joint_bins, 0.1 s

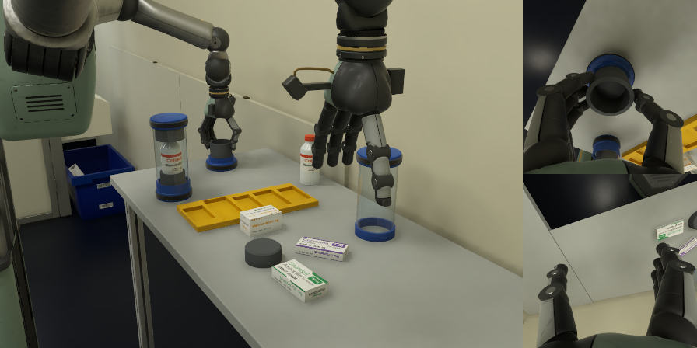R joints -15 123 12 102 -78 30 23, 442 -505 326, 0 0 -100, 0 100 0, 126, tips 0 -75 145, 23 74 147, 0 74 147, -23 74 147. L joints 101 68 -124 88 -66 5 -114, 486 506 76, 0 0 -100, 72 -70 0, 61, tips 0 41 145, 23 -30 146, 0 -38 147, -23 -33 146. Torso joints 831. Base. Camera 129 -1132 574, 27 90 -34, 96 -29 -1

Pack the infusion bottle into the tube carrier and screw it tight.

128 128 128 128 128 128 128 255 128 128 128 128 128 128 128 128 128 128 128 128 127 128 128 127 129 128 128 94 128 128 128 128 128 128 128 128 128 128 128 128 128 128 128 128
